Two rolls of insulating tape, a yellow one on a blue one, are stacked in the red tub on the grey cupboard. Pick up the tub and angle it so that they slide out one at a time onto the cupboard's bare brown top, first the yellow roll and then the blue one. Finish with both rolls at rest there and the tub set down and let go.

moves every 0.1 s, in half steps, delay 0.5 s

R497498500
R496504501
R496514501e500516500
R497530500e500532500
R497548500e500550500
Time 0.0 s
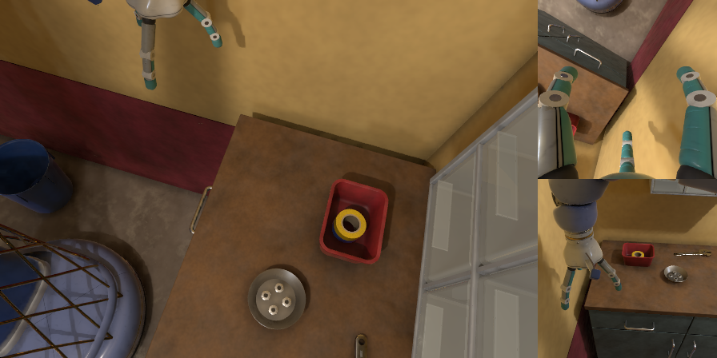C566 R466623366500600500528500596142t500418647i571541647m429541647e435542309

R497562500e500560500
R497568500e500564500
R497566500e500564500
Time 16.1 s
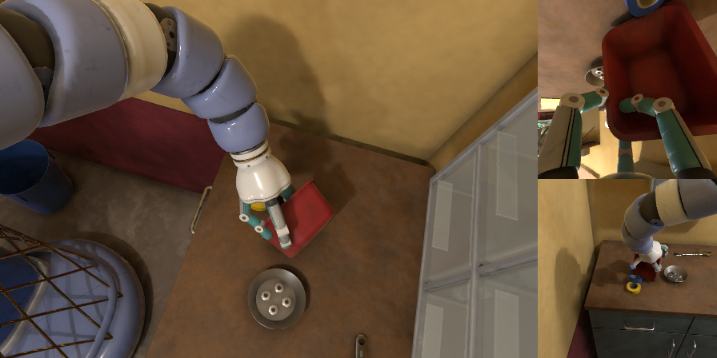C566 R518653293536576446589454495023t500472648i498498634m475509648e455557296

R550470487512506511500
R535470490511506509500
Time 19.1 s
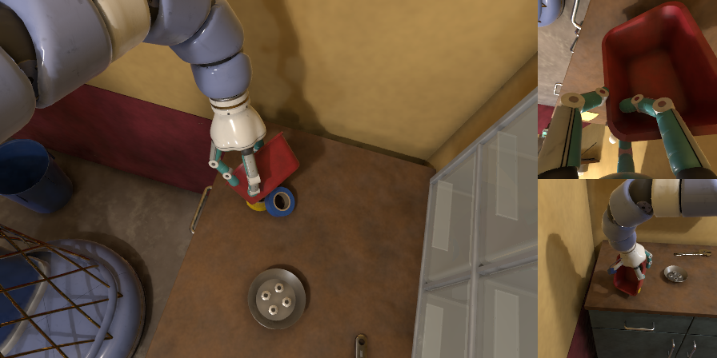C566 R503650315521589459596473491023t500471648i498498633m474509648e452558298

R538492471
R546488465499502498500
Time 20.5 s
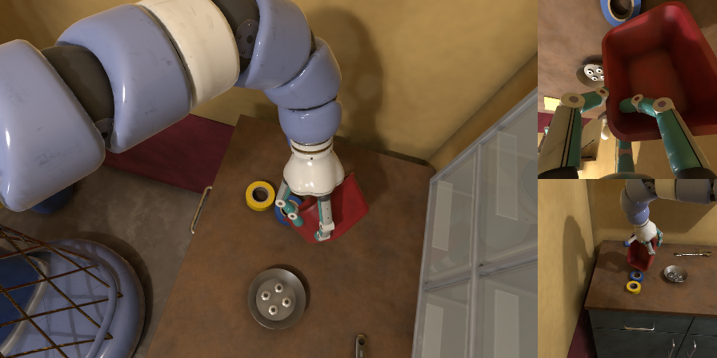C566 R533647294517588457595473483023t500471648i498498633m474509648e468561291

R480496521504504502500
R462494546509508506500
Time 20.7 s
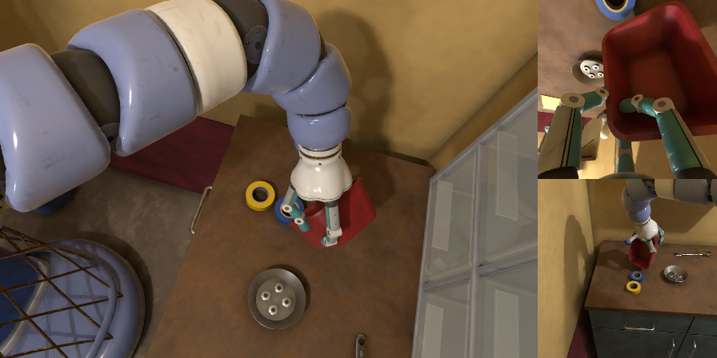C566 R533646293518588456595473484023t500471648i498498633m474509648e468561290

R436494576516514513500
R423496595521520517500
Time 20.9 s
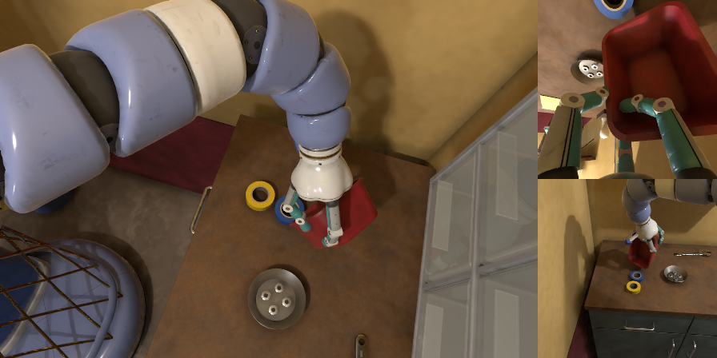C566 R534646293519588456595472484023t500471648i498498633m474509648e468561290

R414502601525524519500
R419502600531528520500e495484521
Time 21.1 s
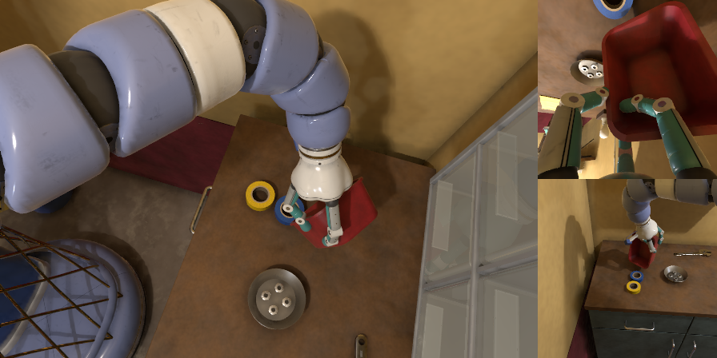C566 R533646294518588457595472483023t500471648i498498633m474509648e468561290

R429504586535530519500e516466491
R440508568535532519500e527466469
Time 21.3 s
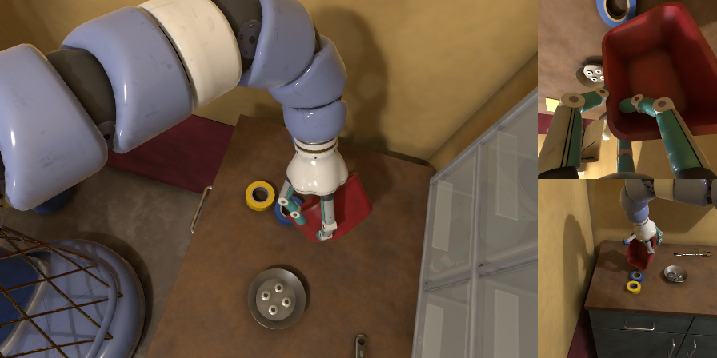C566 R529646299515590460595475479023t500471648i498498633m474509648e466562293

R457510550537532518500
R469510536537532515500e527520427
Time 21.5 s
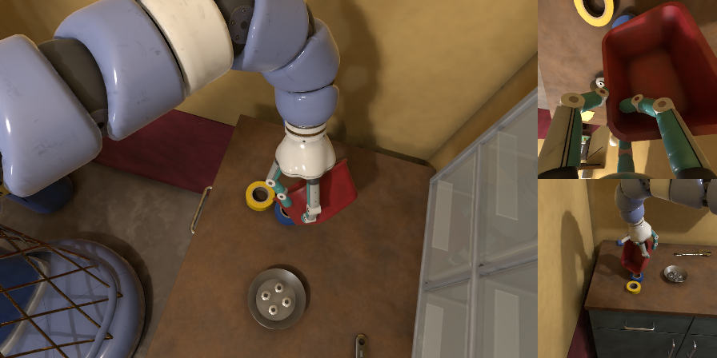C566 R522646308507593465594482472024t500471648i498498633m474509648e465562296

R485512518536532514500e522546416
R495514506538532513500e515568409
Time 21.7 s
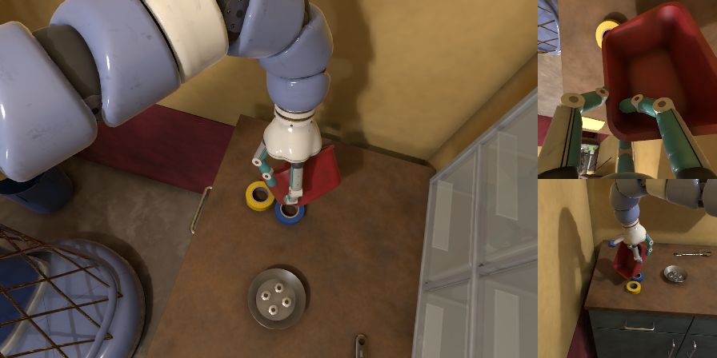C566 R515647317498597476592492461024t500471648i498498633m474509648e465561297

R505520494538532510500
R516524481540534509500
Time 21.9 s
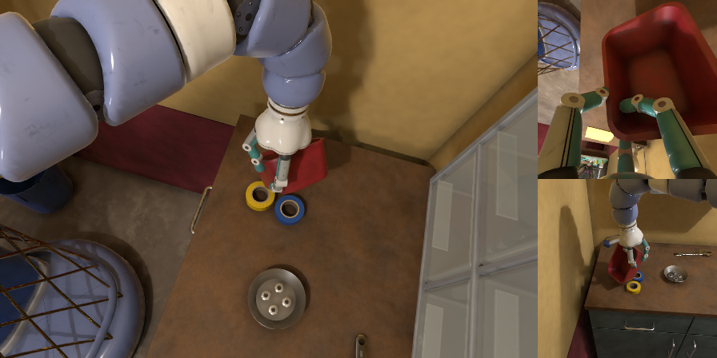C566 R511648322492599485588500452024t500472648i498498633m474509648e467558294

R525526470539536507500
R535528463539536504500
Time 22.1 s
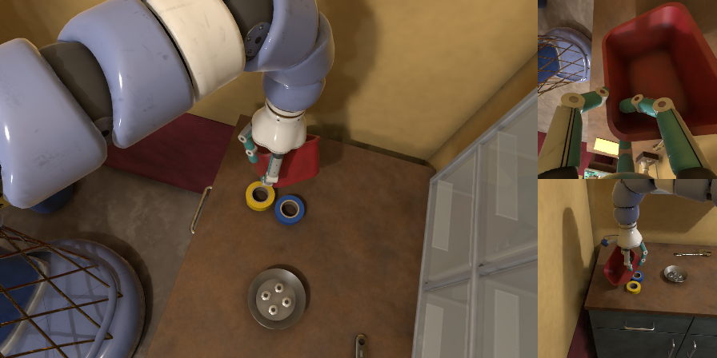C566 R510649324488599493585506447024t500472648i498498633m474509648e469561288

R542532456538536503500
R550532453539536500500
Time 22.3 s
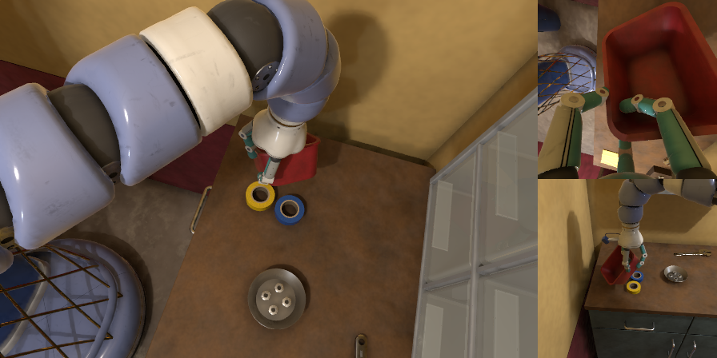C566 R510650324485599508578517439024t500472648i497498633m474509648e469568281

R552534449538536498500
R557534448538538495500
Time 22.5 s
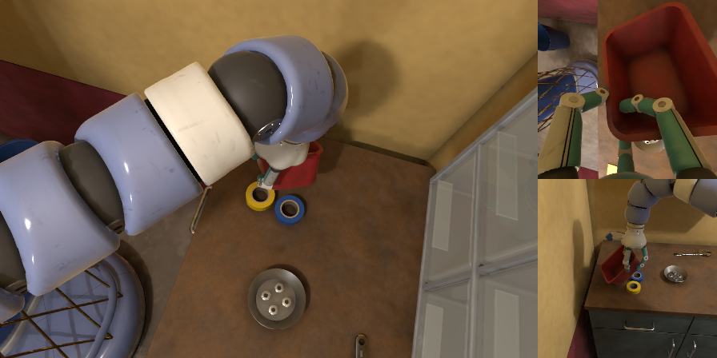C566 R512652323484597517573523435024t500472648i497498633m474509648e469576274

R560536446537538494500
R560542446536538492500
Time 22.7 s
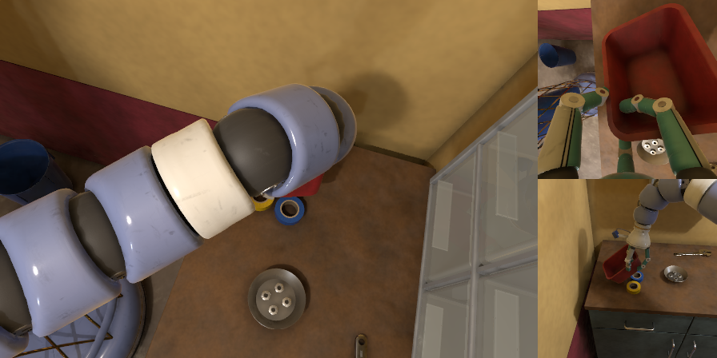C566 R515654320485595528566531431024t500472648i497498633m474509648e470583266

R561542448535538490500
R563542451535538488500
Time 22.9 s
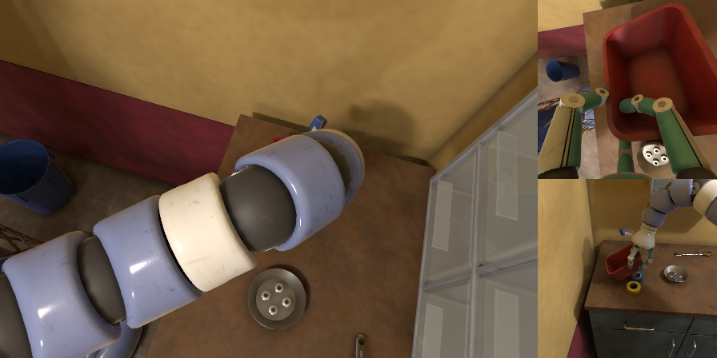C566 R521658316489590542557540428024t500472648i497498633m474509648e470589258

R557544460534538486500
R548546467531538485500
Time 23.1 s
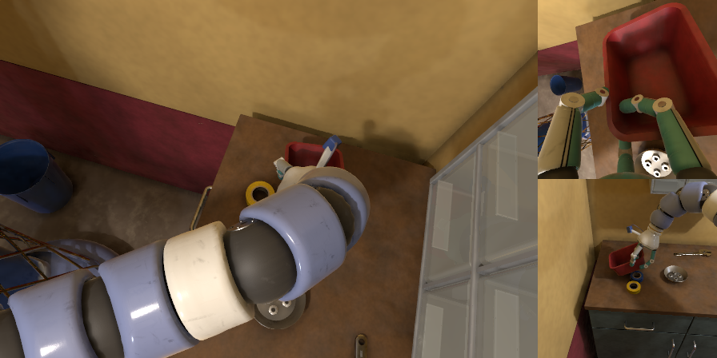C566 R525660313494587549552545427024t500472648i497498633m474509648e469595250

R532544480525530487500
R519540489518522490500
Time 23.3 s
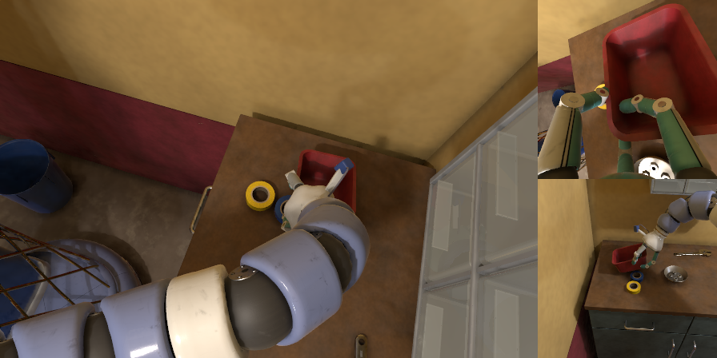C566 R531664308503580559543552427024t500472648i497498633m473509648e468600243

R507530495
hold
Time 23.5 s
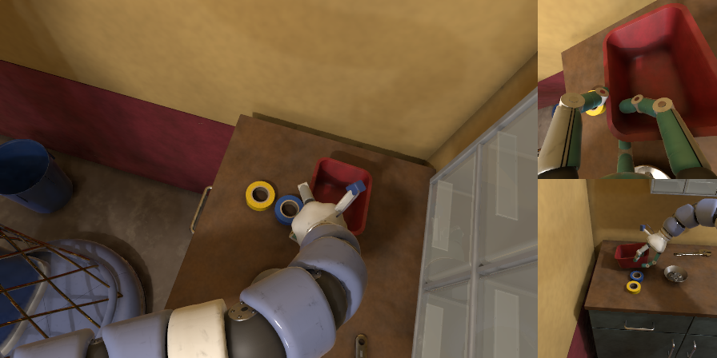C566 R536667305512574566538558428024t500472648i497498633m473509648e466605238

hold
hold
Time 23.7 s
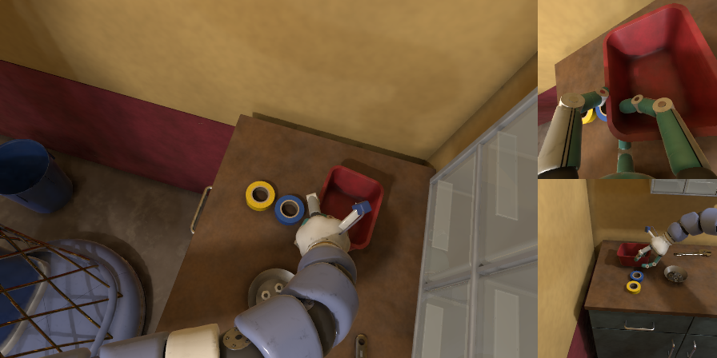C566 R539670304519570569534561429024t500472648i497498633m473509648e463611235

hold
hold
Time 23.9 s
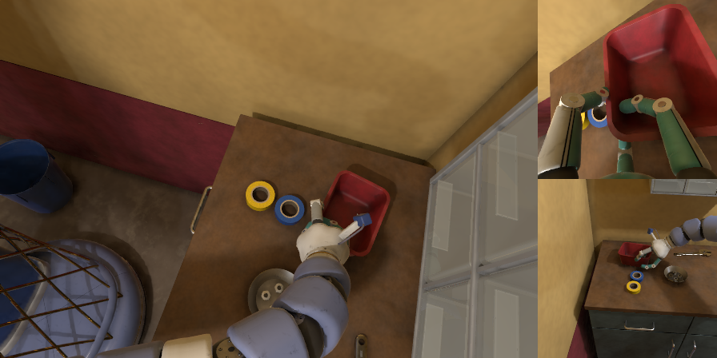C566 R540673304523567571532563430024t500472648i497498633m473509648e462614234

hold
hold
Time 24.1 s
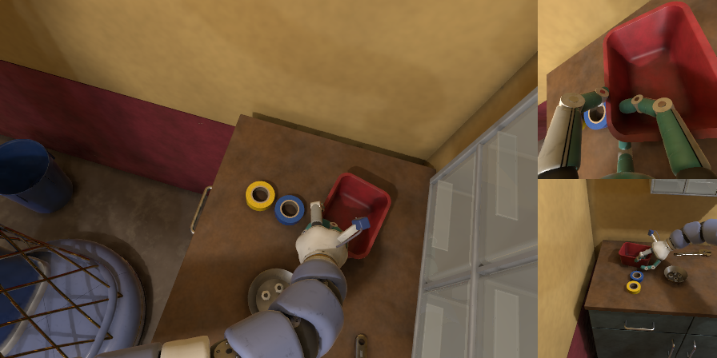C566 R540673304523567571532563430024t500472648i497498633m473509648e461615234

R500500503
hold
hold
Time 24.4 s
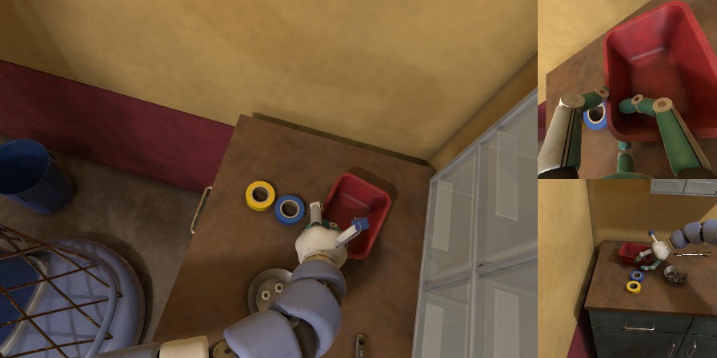C566 R540674303524567571532563430024t500472648i497498633m473509648e461615234

hold
R497498502t500503499i491494492m504502499
Rt500501500i496498497m502501500
R495496503t500499500i501500500m499500500
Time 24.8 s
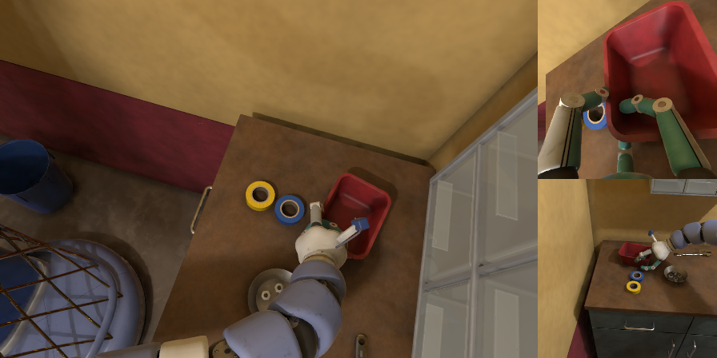C566 R540674304524567571532563430024t500472648i497498633m473509648e461615234

R492494503t500497500i502501501m498502500
R486486500t500495500i504502501m496503500
R479474495500498500500t500493499i520512508m495506499
R477458484502496499500t500498499i523513510m499505499
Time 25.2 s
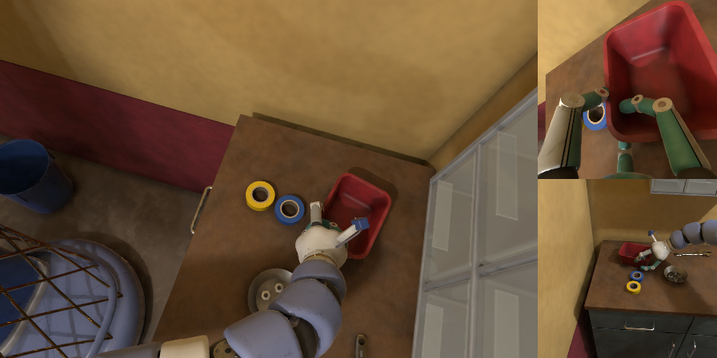C566 R540674304524567571532563430024t500471648i497498633m473509648e461615234

R477442474505496497500t500501499i521513509m501504499
R478426462514496492500i513508506m503502500
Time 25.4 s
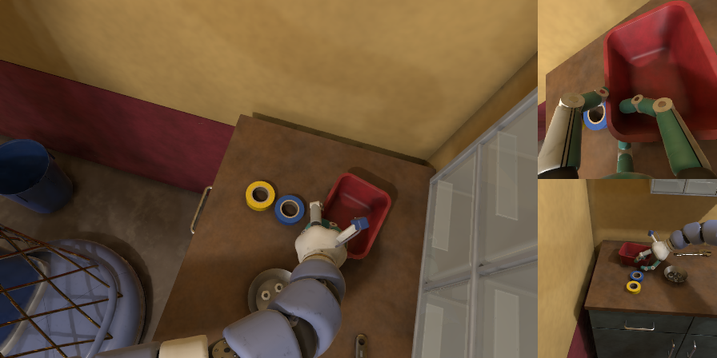C566 R540674304524567571532563430025t500471648i498498633m473509648e460615234

R475418457522498490500t500502500i508505503m502501500
R478412452525498487500i505503502
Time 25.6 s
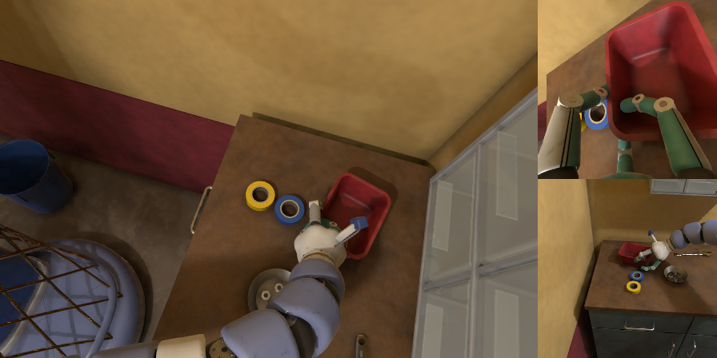C566 R539672304524567571532563430027t500467648i500500634m471511648e458616234

R481410455524498488500
R484422460516498491500
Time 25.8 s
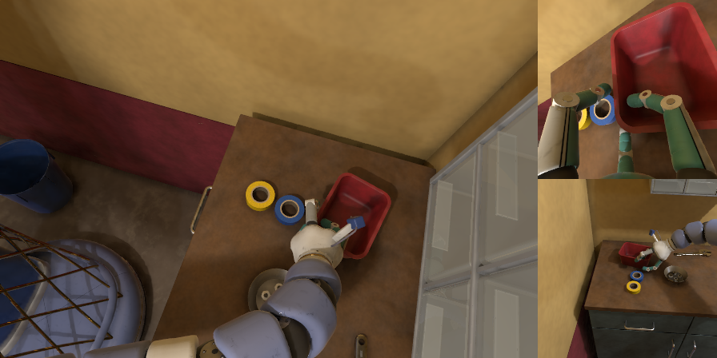C566 R537669302524566571533563430042t500465647i516509642m469515647e456617234

R490432468511498495500
R493458480
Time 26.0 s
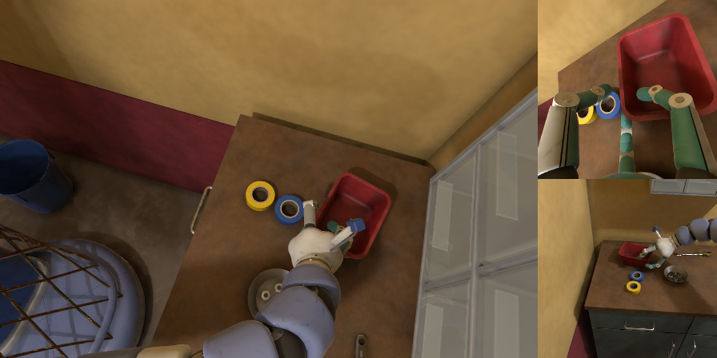C566 R535662298525562574535566433047t500467647i524514645m471516647e452619231

R498476490
hold
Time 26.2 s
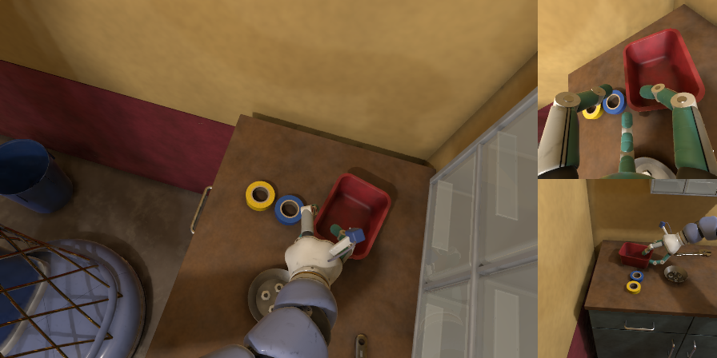C566 R534656295526557577537568437048t500468647i526515646m472516647e449621228

hold
hold
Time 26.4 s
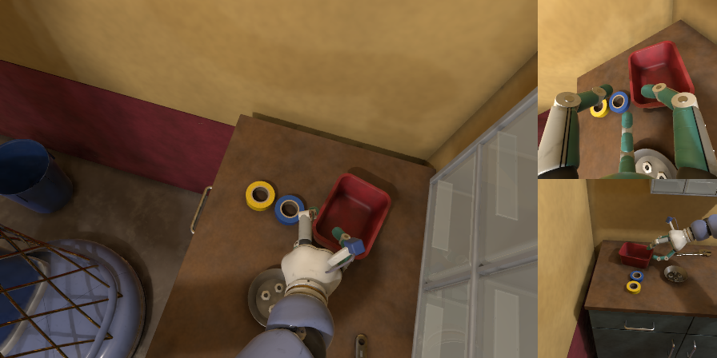C566 R532649292528553580539570440048t500468647i527516646m472516647e447621226

hold
hold
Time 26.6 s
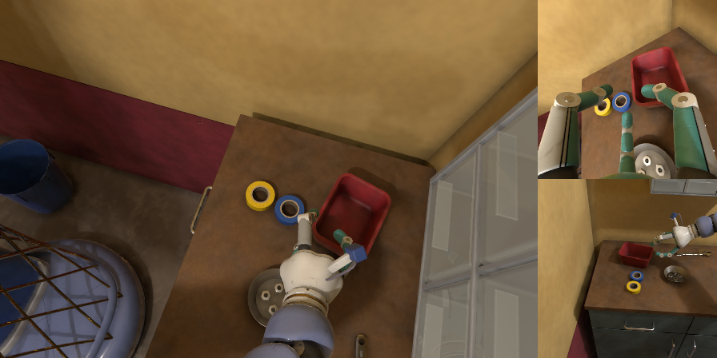C566 R532646290528552581540570441048t500468647i527516646m472516647e448620225

hold
hold
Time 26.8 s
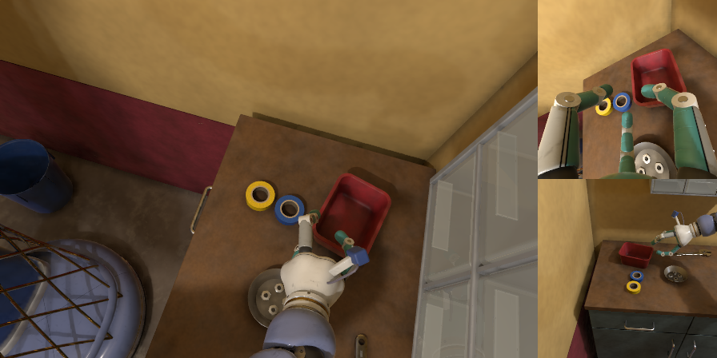C566 R532645290527552581540571441048t500468647i527516646m472516647e448620225

hold
hold
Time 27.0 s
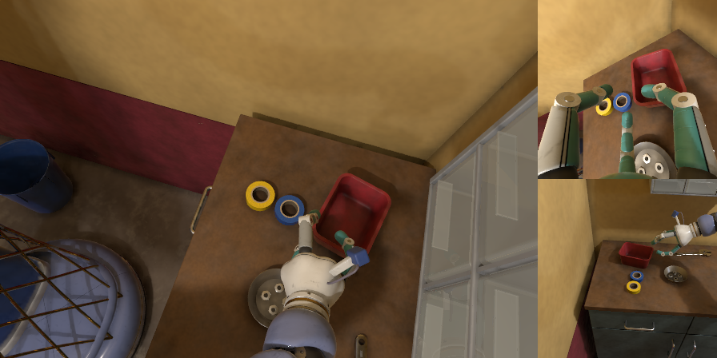C566 R532645290527552581540571442048t500468647i527516646m472516647e448620225

hold
hold
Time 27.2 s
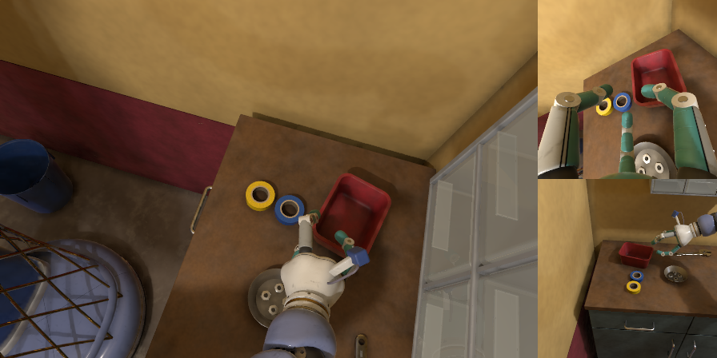C566 R532645290527552581540571442048t500468647i527516646m472516647e448620225

hold
hold
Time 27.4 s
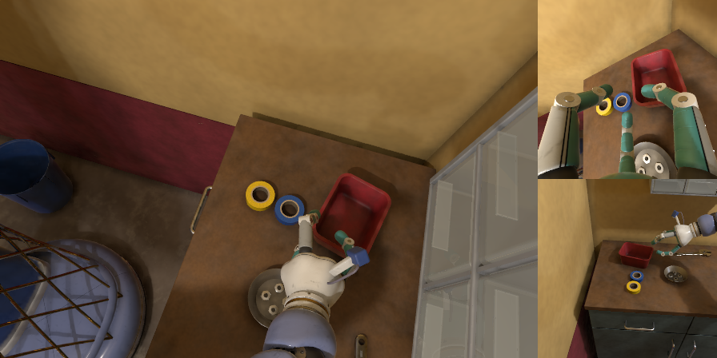C566 R532645290527552581540571442048t500468647i527516646m472516647e448620225

hold
hold
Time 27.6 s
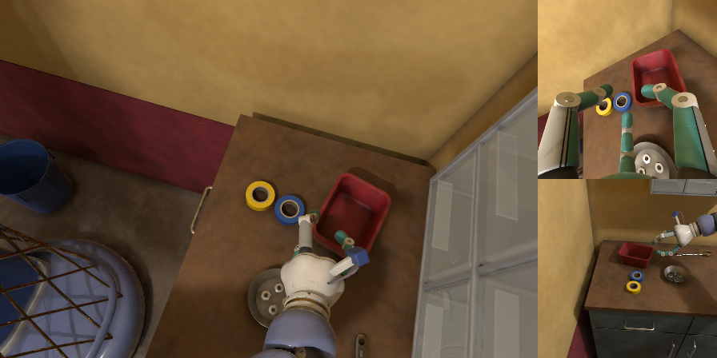C566 R532645290527552581540571442048t500468647i527516646m472516647e448620225

done
